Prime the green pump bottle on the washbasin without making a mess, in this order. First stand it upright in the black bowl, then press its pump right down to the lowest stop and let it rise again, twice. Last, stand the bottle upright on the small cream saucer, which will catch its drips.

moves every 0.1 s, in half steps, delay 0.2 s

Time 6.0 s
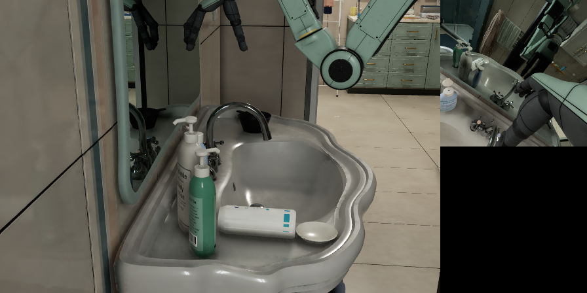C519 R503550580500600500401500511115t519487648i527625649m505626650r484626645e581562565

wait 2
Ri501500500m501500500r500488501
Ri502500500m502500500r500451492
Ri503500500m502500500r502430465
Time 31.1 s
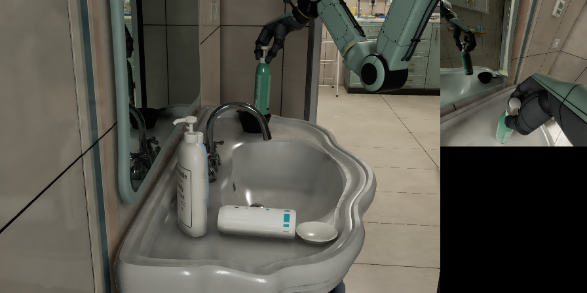C519 R542571658464591481452499588021t519535649i531576649m508576650r486552568e612568582

R521498395498462500500
R519500395498460498500
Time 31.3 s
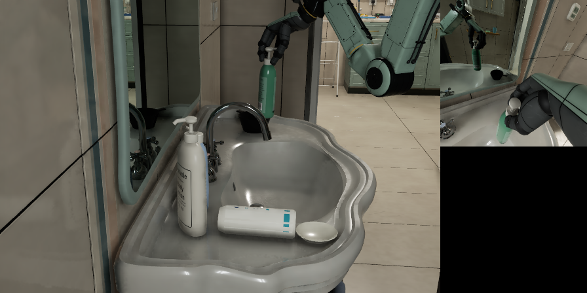C519 R545570646467591477440499580021t519535649i531576649m508576650r486552568e615570577

R517500395498460500500
R515502393498462500500
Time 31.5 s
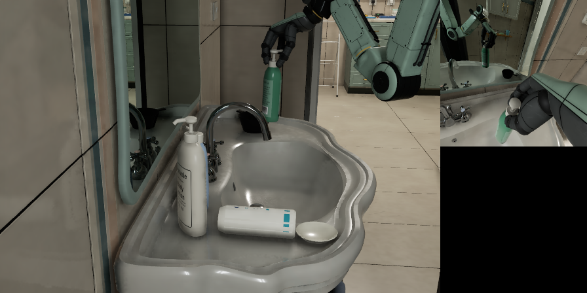C519 R548570632472592472427499568021t519535649i531576649m508576650r486552568e619572570

R515504393498462498500
R515504393498462498500
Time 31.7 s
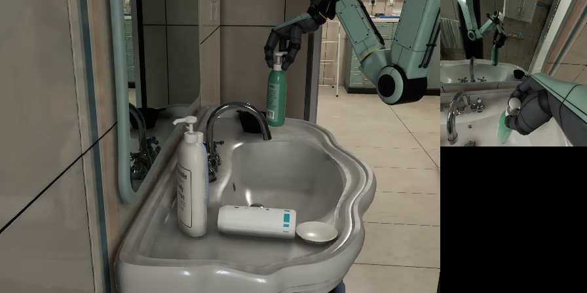C519 R550571620477592468418499557021t519535649i531576649m508576650r486552568e621573564

R513506393498462500500
R511506395498462500500
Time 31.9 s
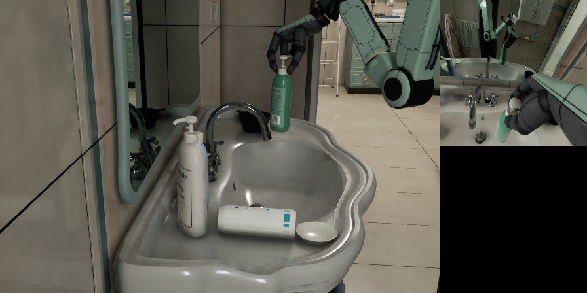C519 R551571611481592466412500548021t519535649i531576649m508576650r486552568e622574562

R509506392498462500500
R507508392498462500500
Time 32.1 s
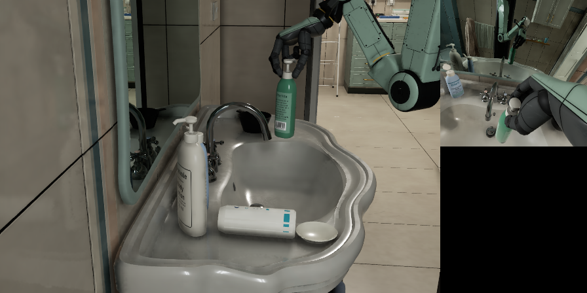C519 R553572596487592464405500532021t519535649i531576649m508576650r486552568e626575554

R505508392498464500500
R503508390498464500500
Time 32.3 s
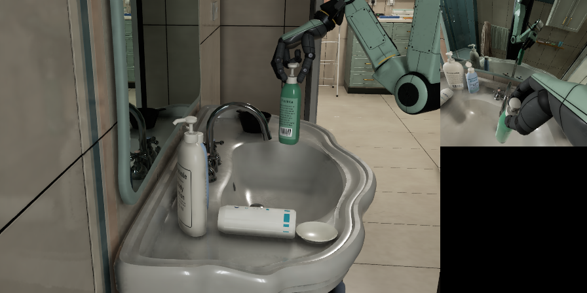C519 R554573584493592462402500518021t519535649i531576649m508576650r486552568e629575550

R503508390498464500500
R501508392498464500500
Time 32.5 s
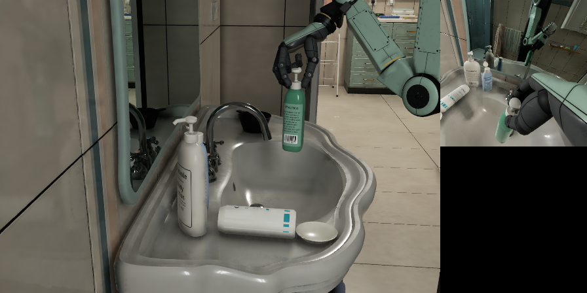C519 R555574575497592462400500509021t519535649i531576649m508576650r486552568e630575547

R501508392500466502500
R500506398498468502500
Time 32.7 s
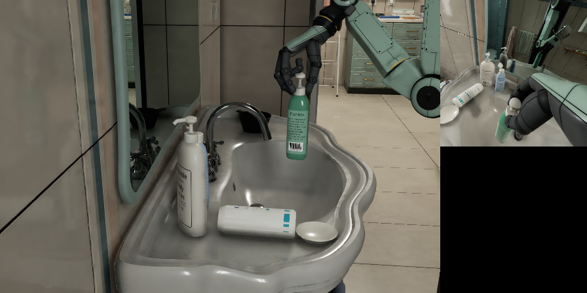C519 R556575560504593462400501491021t519535648i531576649m508576650r486552568e636574543

R500506404498470500500
R500506406498472500500
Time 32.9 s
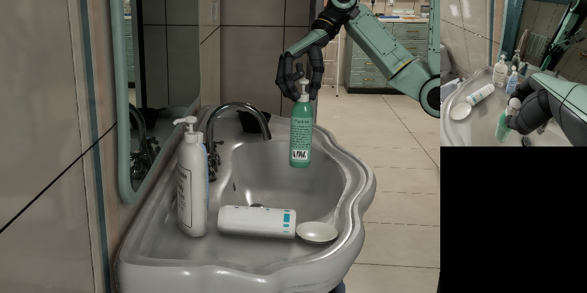C519 R556576551507593464402500482021t519535649i531576649m508576650r486552568e638574543

R500504408498474502500
R497504409498474502500
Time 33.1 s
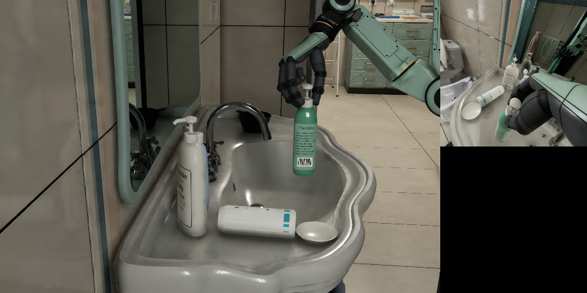C519 R556577541512593465404501471021t519535648i531576649m507576650r486552568e640574543

R500504408498474502500
R500504408498474502500
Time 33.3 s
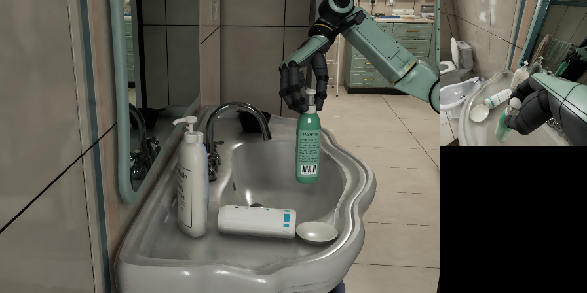C519 R556578528516593467409501459021t519535648i531576649m507576650r486552568e642574546

R498506407498474502500
R498506405498472500500
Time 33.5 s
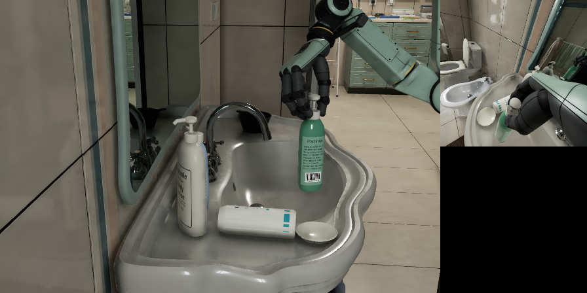C519 R557578518519593469413501450021t519535648i531576649m507576650r486552568e641574549

R498506407498474500500
R497510413498476502500
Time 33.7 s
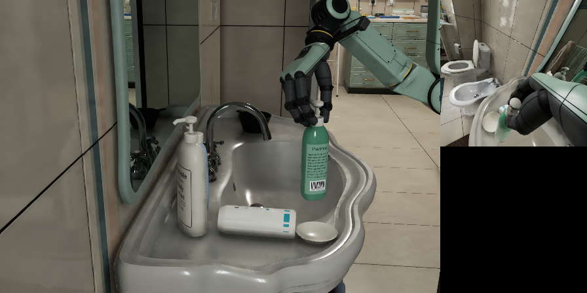C519 R557579508522593471419501441021t519535648i531576649m507576650r486552568e637574550

R499518438496484502500
R501524466
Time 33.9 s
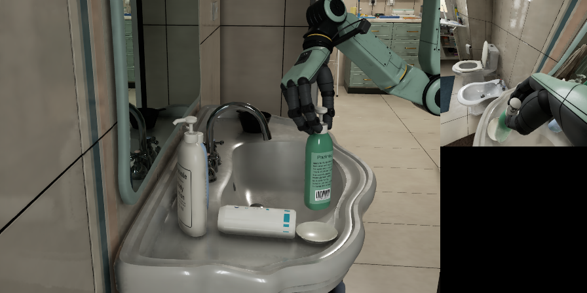C519 R557580501524593473424501435021t519535648i531576649m507576650r486552568e635574551

R501520486
R500510496
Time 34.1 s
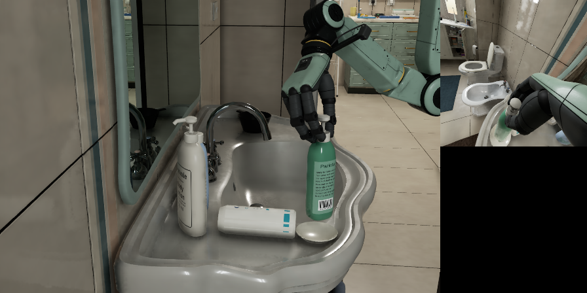C519 R557583495525593474427501431021t519535648i531576649m507576650r486552568e633575551

R498504498500500500500
R500502498500500500500
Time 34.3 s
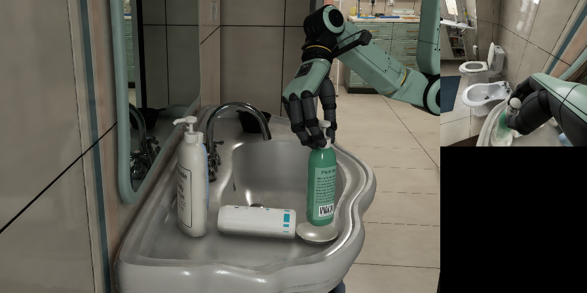C519 R557585494525593473427500432021t519535648i531576649m507576650r486552568e634574551

R500500500
hold
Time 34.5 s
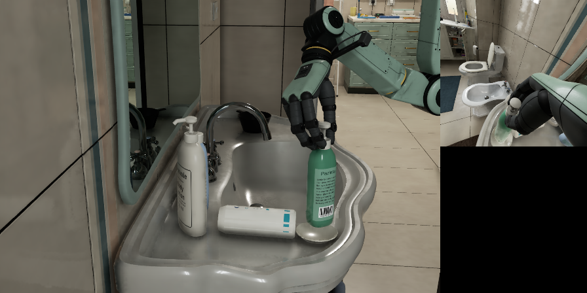C519 R557585494525593473427500431021t519535648i531576649m507576650r486552568e634574551

hold
hold
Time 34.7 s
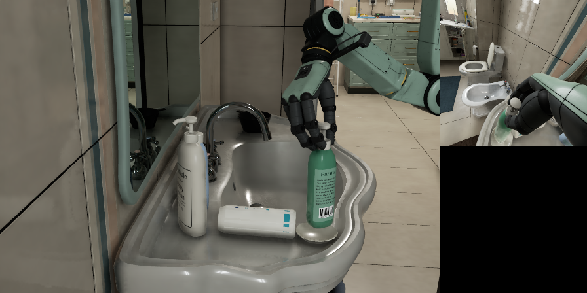C519 R557585494525593473427500432021t519535648i531576649m507576650r486552568e635574551

R498514502502500500500
R498530504504500500500
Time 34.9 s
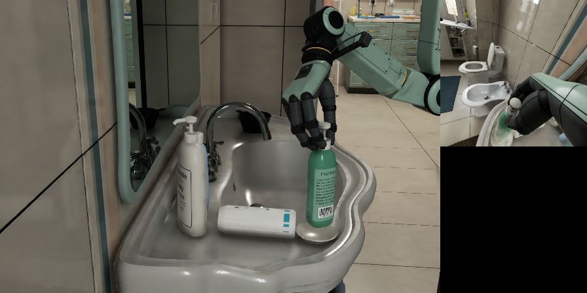C519 R557585494525593473427500432021t519535648i531576649m507576650r486552568e635574551

R500532502
R500526502
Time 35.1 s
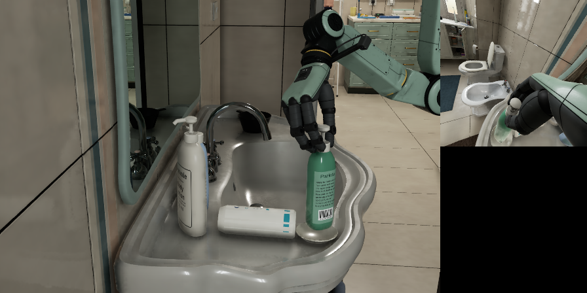C519 R556589494525593475427501432021t519535648i531576649m507576650r486552568e636574552

R500518500
R500514500t501511497i499495499m500494498
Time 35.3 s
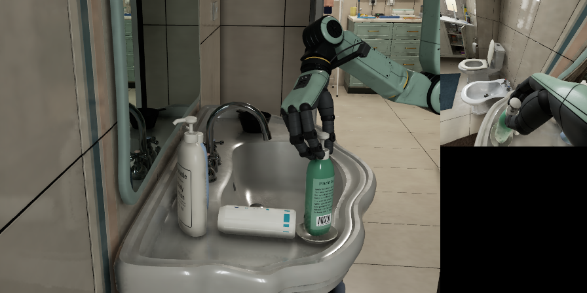C519 R556591494525593475427501431021t519535648i531576649m507576650r486552568e637574552

Rt500504499i500498500m500498499
Rt500499500i500501500m500501500
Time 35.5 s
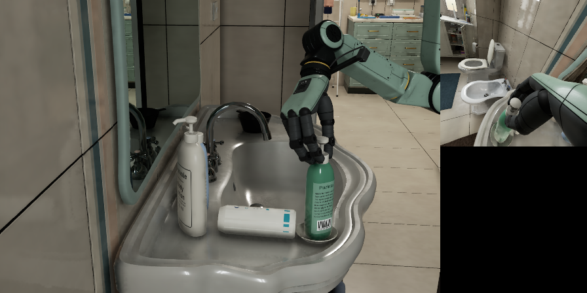C519 R556593494525593475427501431021t519535648i531576649m507576650r486552568e638574552

hold
Ri500501500m500501500
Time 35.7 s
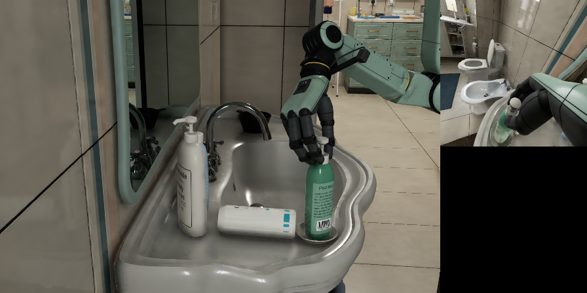C519 R556593494525594475427501431023t519534649i531576650m507576650r486552568e638574552

Rt500499500i500501500m500501500
Rt500497500i500503500m500504500
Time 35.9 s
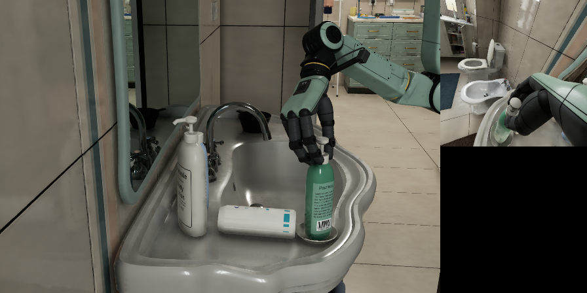C519 R556594494525594475427501432024t519533649i531577649m507577650r486552568e638574552

Rt500493500i500507500m500508500r500498503
Rt500489499i500511500m500510500r500497507
Rt500493500i500508500r500497508
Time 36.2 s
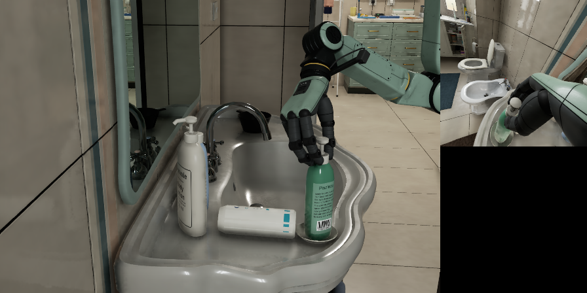C519 R556594494525594475427501432027t519532649i531578649m508578650r486552568e638574552

Rr500499507
Rr500500505
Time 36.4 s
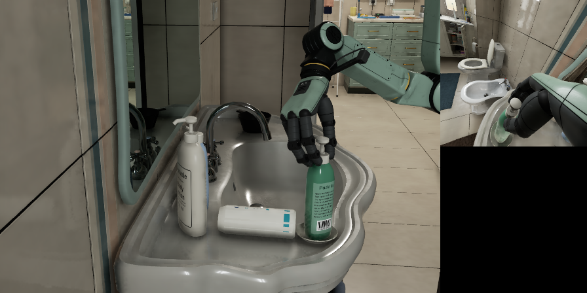C519 R556594494525594475427501432039t519526648i531584649m508585650r487550571e638574552

Rt500501500m501501500r500500503
hold
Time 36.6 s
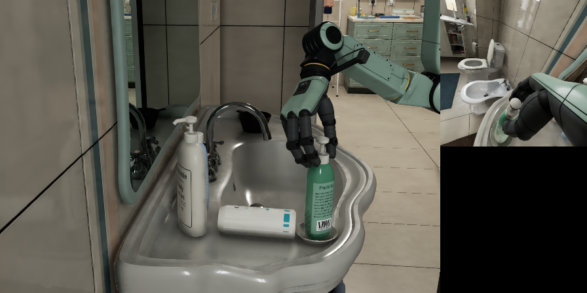C519 R556594494525594475427501432046t519523649i531588649m508588650r487549577e638574552

Rr500500501
hold
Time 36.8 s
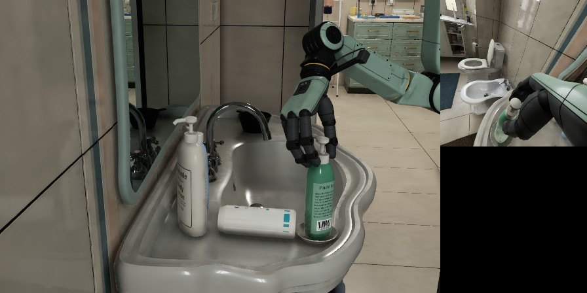C519 R556594494525594475427501432046t519524649i531588649m508589650r487549579e638574552

hold
R500480500t500496500i500504500m500504500
R500458500t500498500i500502500m500502500
R500442500t500495500i500505500m500504500
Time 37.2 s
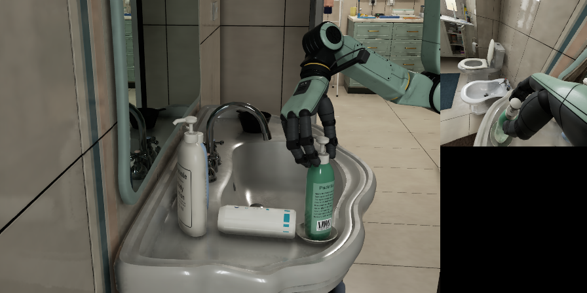C519 R556594494525594475427501432046t519524649i531588649m509589650r486549580e638574552

R502436498t500498500i500501500m500501500
R509436489t500495500i500504500m500504500
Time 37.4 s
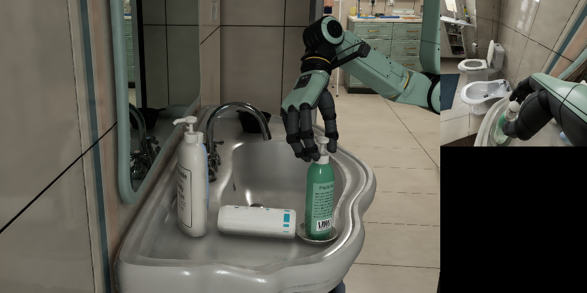C519 R556589494525594475427501432051t519521649i531591649m509592650r486549580e636574552

R518442475t500493500i500507500m500507500
R534454455t500491500i500510500m500510500
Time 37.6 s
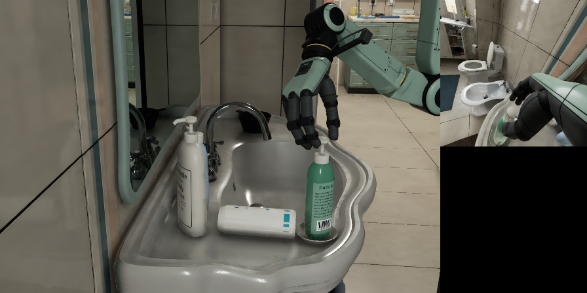C519 R557582494524594475427501432054t519519649i531593649m509593650r486549580e633575551

R547466438t500493500
R549474436
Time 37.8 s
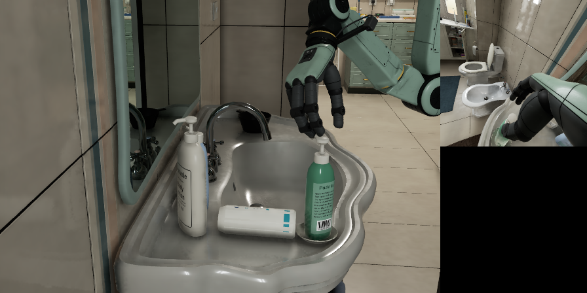C519 R558576492524594475427501432061t519516649i531596650m509596650r486549580e629575550

R543478443
R529484460
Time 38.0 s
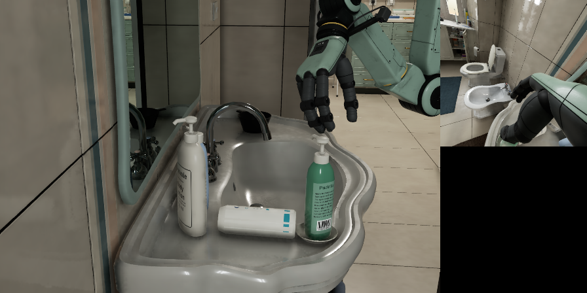C519 R564572485525594475427501432072t519511649i531602650m509602650r486549580e629575550

R518490475
R511494487
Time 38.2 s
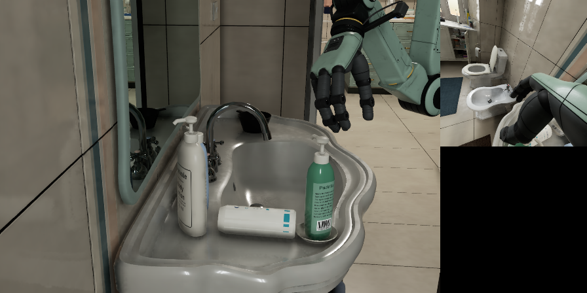C519 R570569477524594476427501432074t519510649i531603649m509603650r486549580e627575549

R507498493
hold
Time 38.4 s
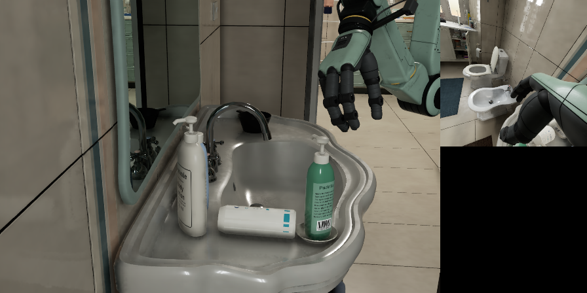C519 R571568475525594475427501432074t519510649i531603649m509603650r486549580e627575549

hold
hold
